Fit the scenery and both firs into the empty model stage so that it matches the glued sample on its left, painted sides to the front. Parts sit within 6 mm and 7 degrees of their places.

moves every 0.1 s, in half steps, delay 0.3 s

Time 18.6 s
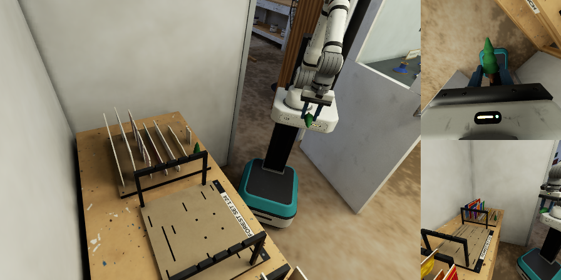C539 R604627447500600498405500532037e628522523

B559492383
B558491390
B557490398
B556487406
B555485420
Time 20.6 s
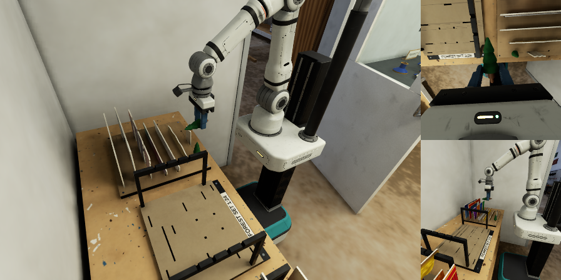C539 R496627429499600499450501586037e563522471

hold
hold
B500500500 E495499
E478496
E451492
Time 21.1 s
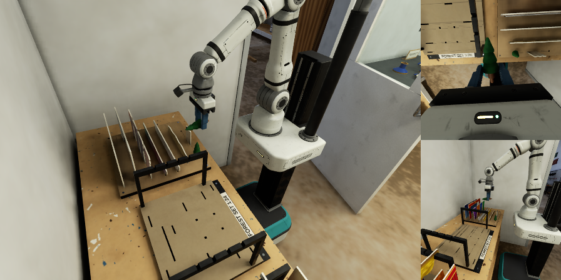C539 R496627429499600499449500586037e564522472

E420486
E390481
E364477
E344473
E331471
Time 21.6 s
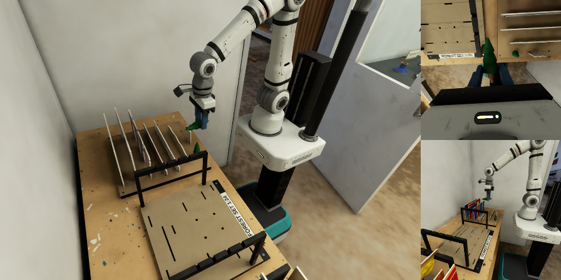C539 R496627429499600499449500586037e564522471

E326470
E329471
E340473
E357476
E382480
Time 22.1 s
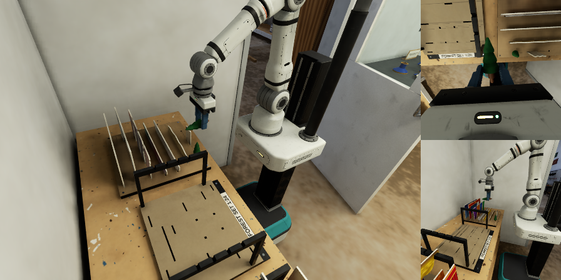C539 R496627429499600499449500586037e564522472

E411485
E444490
hold
hold
hold
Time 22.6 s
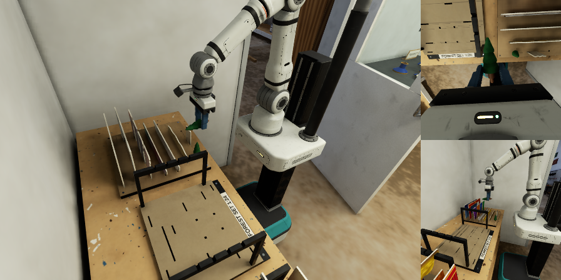C539 R496627429499600499449500586037e564522472

hold
hold
hold
R508502483500498500500
R520504462500496500500
R534508433500494500500
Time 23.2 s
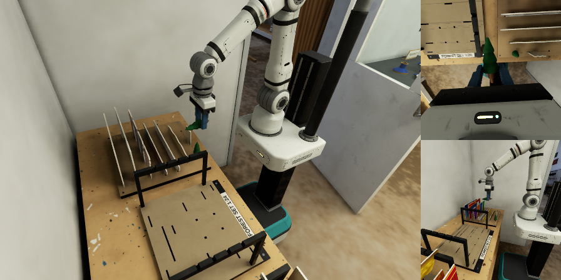C539 R496627429499600499449500586037e564522472

R546510412499492502500
R553516399499488502500
R554522398497486500500
R555536403497484500500
R553550409497484500500
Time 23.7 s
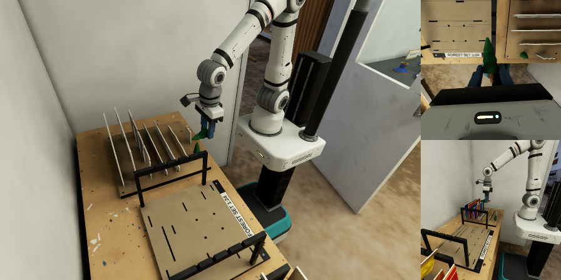C539 R504629414498600499445500584037e563522468

R550566420497484500500
R541580428497484500500
R534594443497484500500
R528606454497484500500
R521612466499486502500
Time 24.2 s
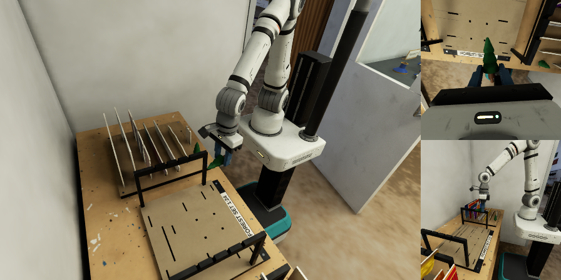C539 R517641392497600498434500576037e558525455

R516616477499486502500
R509618485499488502500
R505618491497492500500
R499614494
R497606498
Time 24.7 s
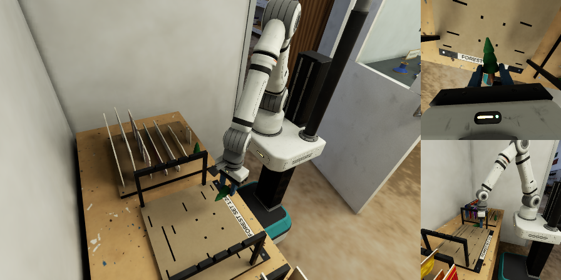C539 R523668382497600497425500566037e551535434

R497588500
R499566502
R499542502
R499524502
R499510502
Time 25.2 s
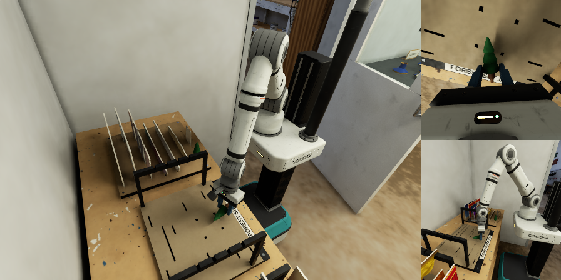C539 R523695381497600496424500565037e542551415

hold
hold
hold
R500500500500498500514
hold
R500500500500500500500
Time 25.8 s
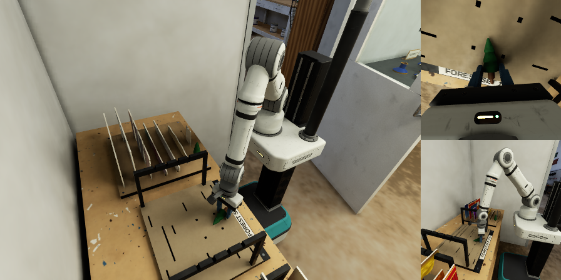C539 R522699381497600495424500565036e539555412

hold
R500500500504500498500
R502500501509500492500
R503500500517500485500
R502502501523500480500
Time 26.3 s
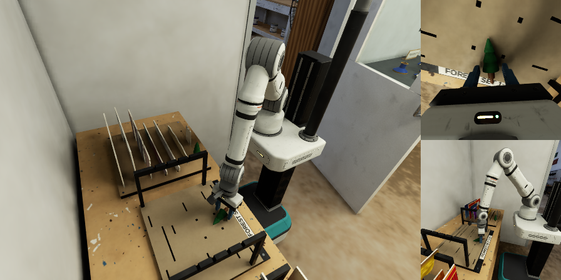C539 R522699381497600496423500564050e539555412

R502502501527500478500
R502500501530500475500
R503498502531500473500
R502498504529500472500
R502500504529500472500
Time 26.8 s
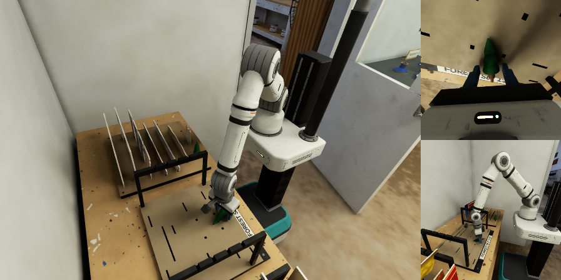C539 R522699381512598513423500564050e536559409

R502500501531500473500
R502500501531500473500
R502500501531500473500
R502498504531500473500
R502498504531500473500
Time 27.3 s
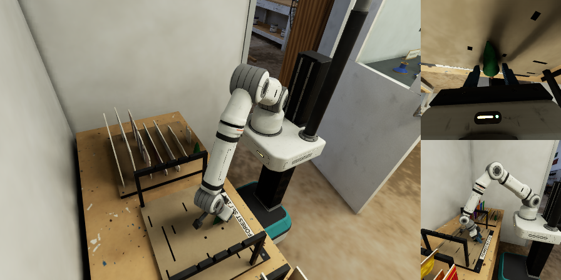C539 R522699381534586538424501565050e530572403

R500496503530500475500
R500498503530500475500
R503498502528500477500
R503500502524500478500
R502498501517500485500
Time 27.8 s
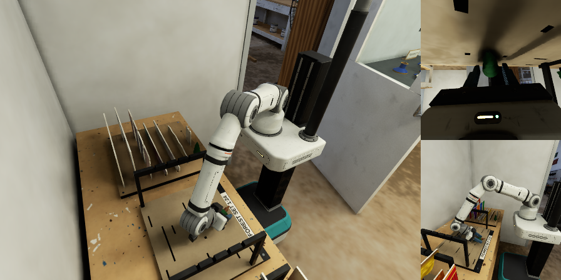C539 R522699381551563558424502565050e524590397

hold
hold
hold
R500500500500500500460
R500500500500500500460
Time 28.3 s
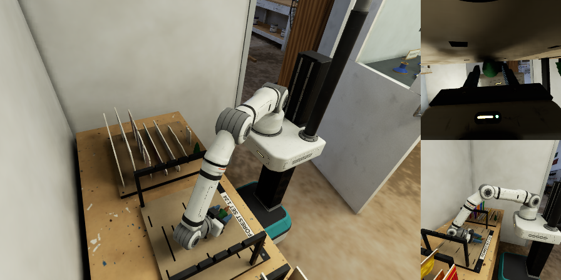C539 R522699381558547567424502565050e522603395

R500500500500500500460
R502500501500500500460
R500500500500500500460
hold
R500494500
R499484502
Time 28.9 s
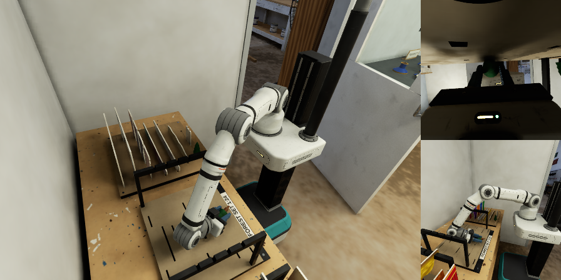C539 R522699381558546567424502565037e522604395

R500472500497500500500
R500464500493496499500
R500466497487490497500
R496472495479486494500
R495478494475482493500
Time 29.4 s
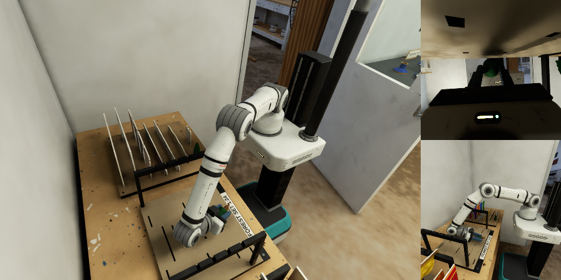C539 R522696381558547566424502565036e522601395

R493482492471478492500
R491484488468476493500
R490488487466478491500
R488492486468478493500
R487494485468478493500
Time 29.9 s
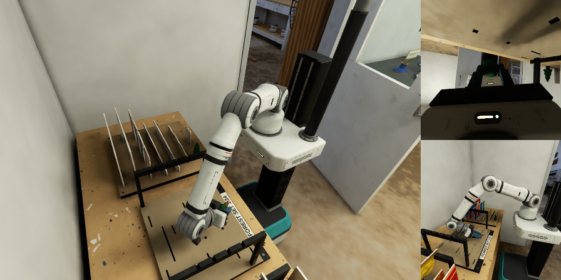C539 R521689380551558564416519551036e525590397

R488496483468476493500
R486498482466476491500
R486500479466478491500
R486502479468478493500
R486500479468478493500
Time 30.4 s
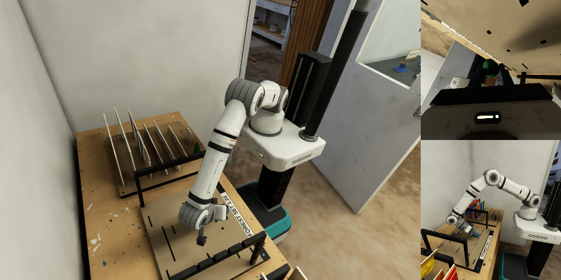C539 R518687376544572554410536525036e527581400

R486500479466476491500
R483500479466476491500
R484502478468478493500
R486502479468478493500
R486500479466478491500
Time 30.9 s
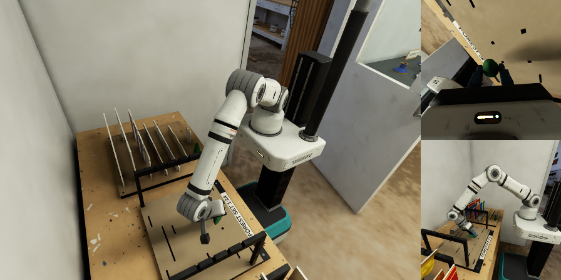C539 R515688371540582540411546494036e527575403

R484500478466478491500
R484500478468478493500
R488500480468476493500
R488498480466478491500
R486500482466478491500
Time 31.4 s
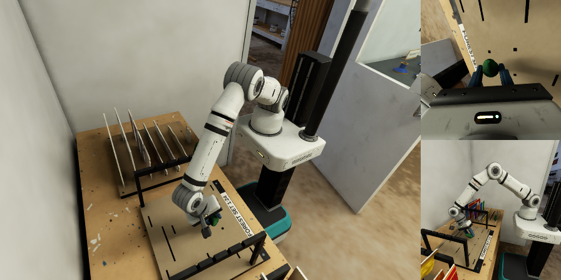C539 R511688365540589523419546464036e526572406

R486502482466478491500
R491504483468476493500
R491504483467478494500
R491508485466478491500
R493510487466478491500
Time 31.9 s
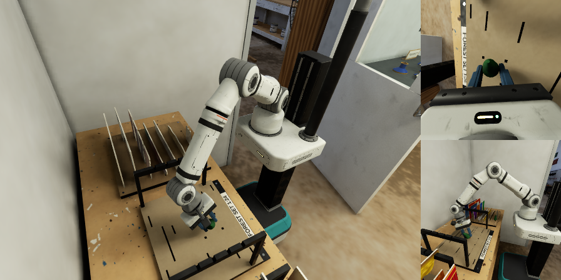C539 R508688361544590505432537436036e523570409

R493512489466476491500
R495512491468476493500
R495512494468478493500
R495512496471482492500
R498512499475484493500
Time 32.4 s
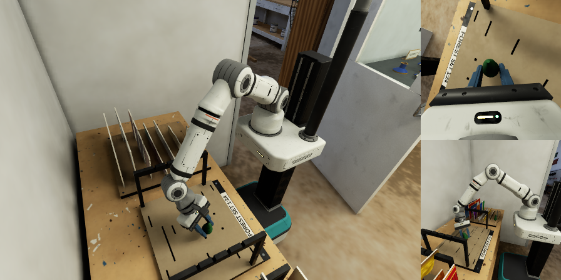C539 R506691357550586489450519415036e519572411

R500510500481486495500
R501506498487490497500
R501504498491494498500
hold
R500502500
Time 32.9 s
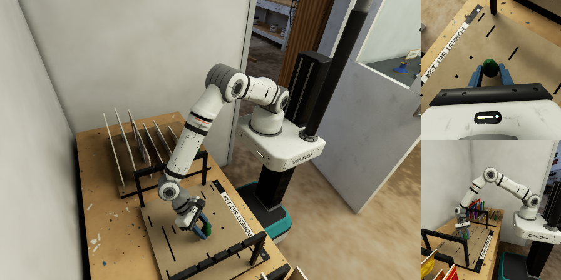C539 R505694357557579479464501407036e514576413

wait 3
R502502501
R502506501
R502510501
R500512500
R498512499
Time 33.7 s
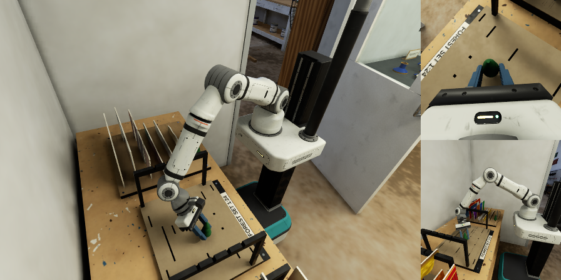C539 R505694357558578478465499406036e513578413

R498512499
R500512500
R500512500
R500510500
R500506500
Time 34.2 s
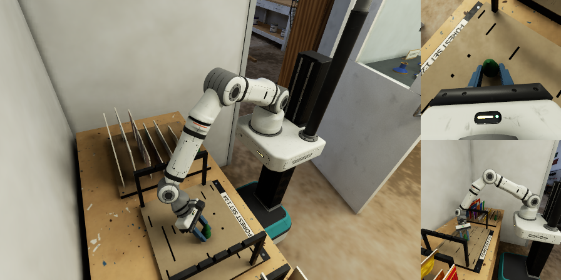C539 R505697357558578478466499406036e512580412

hold
hold
R500500500500500500515
R500500500500500500514
hold
hold
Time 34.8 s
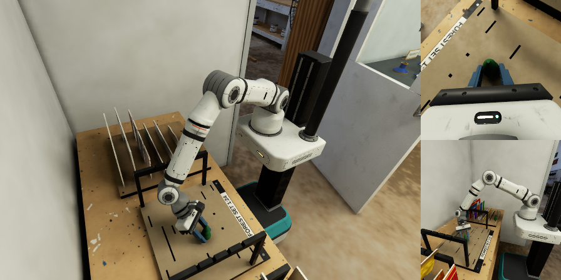C539 R505699357558578478465499406036e512581411

hold
hold
R500492500
R500474500502502501500
R500448500505508506500
R498422499510516513500
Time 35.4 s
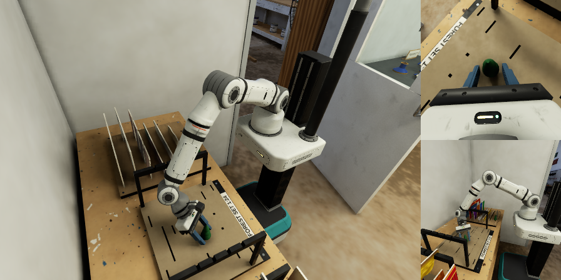C539 R505699357558578478465499406050e512581411

R497408498515524517500
R496410499518528519500
R495418504518528519500
R494424508520528520500
R491430518520528520476
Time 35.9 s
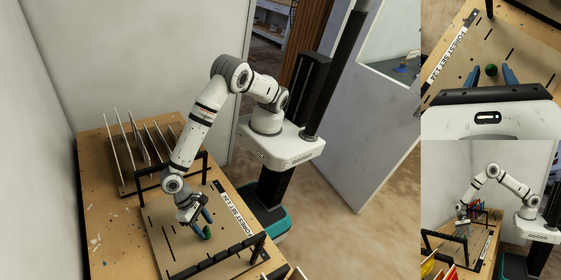C539 R504685356550584477456502410050e518568415

R484438531520528520500
R478444544518528519500
R475450554518528519500
R474454563520528520500
R473458573520528520500
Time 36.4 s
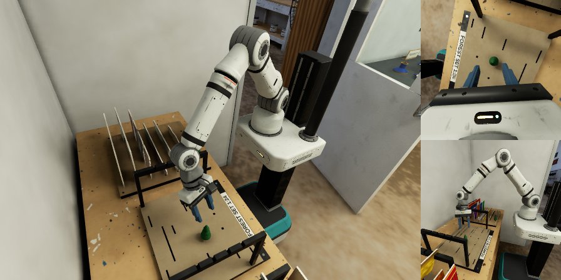C539 R502666360529594482434506425050e530550423

R470460581520528520500
R467462591518526519500
R463464600515522517500
R462470607
R463476613
